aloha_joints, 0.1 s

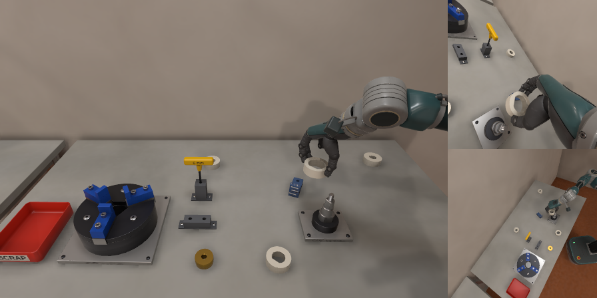R joints 97 73 -85 115 69 -75 49, 530 -283 187, 1 -1 -100, 100 -9 1, 52, tips 15 11 124, 24 78 125, 6 77 125, -10 43 56, -22 41 51. Torso joints 629. Base. Camera 213 207 590, 69 -47 -55, -58 -82 -2
[1.696, 1.271, -1.481, 2.011, 1.200, -1.312, 0.863, 0.54, 0.015, 0.011, 0.124, 0.024, 0.078, 0.125, 0.006, 0.077, 0.125, -0.010, 0.043, 0.056, -0.022, 0.041, 0.051, 0.629, 0.000, 0.000, 0.000]

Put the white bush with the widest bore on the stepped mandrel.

[1.660, 1.386, -1.457, 2.039, 1.380, -1.170, 0.497, 0.39, 0.017, 0.027, 0.123, 0.023, 0.069, 0.124, 0.006, 0.071, 0.123, -0.011, 0.043, 0.056, -0.021, 0.041, 0.052, 0.629, 0.000, 0.000, 0.000]
